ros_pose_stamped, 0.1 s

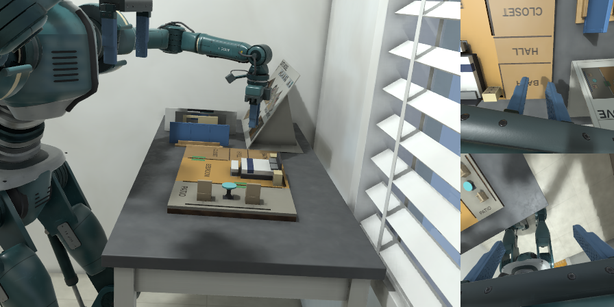R 316 -156 379, 0 0 -100, 0 -100 0, 110. L 426 491 121, -1 0 -100, 0 100 0, 28. Base. Camera 717 -956 487, -23 92 -31, 96 26 7
right_pose: {position: {x: 0.3164, y: -0.1556, z: 0.3791}, orientation: {x: 1.000, y: 0.000, z: 0.000, w: 0.000}}
right_gripper: {position: 0.1100}
left_pose: {position: {x: 0.4260, y: 0.4912, z: 0.1208}, orientation: {x: 0.001, y: -1.000, z: 0.000, w: 0.003}}
left_gripper: {position: 0.0284}
base: {forward: 0.0000, left: 0.0000, turn_left: 0.000}

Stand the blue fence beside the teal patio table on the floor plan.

right_pose: {position: {x: 0.3161, y: -0.1557, z: 0.3792}, orientation: {x: 1.000, y: 0.000, z: 0.000, w: 0.000}}
left_pose: {position: {x: 0.4261, y: 0.4908, z: 0.1206}, orientation: {x: 0.001, y: -1.000, z: 0.000, w: 0.003}}
base: {forward: -0.0049, left: -0.0140, turn_left: 0.111}
